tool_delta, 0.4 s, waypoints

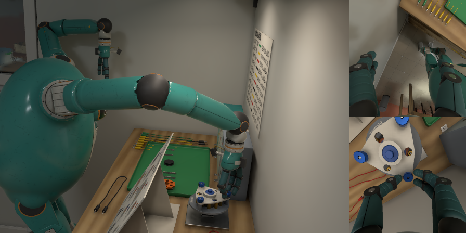R 212 589 1059, 0 100 0, 62 0 79, 23, tips 0 -21 146, 12 20 147, -12 19 147. L -315 393 1760, 0 100 0, 34 0 -94, 126, tips 0 75 145, 12 -74 147, -12 -74 147. Base. Camera 691, 2 31 95, 100 -7 0

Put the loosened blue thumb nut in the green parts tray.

R500500500500500512501t500500500i500500499m500500500 L500500500 B500500500
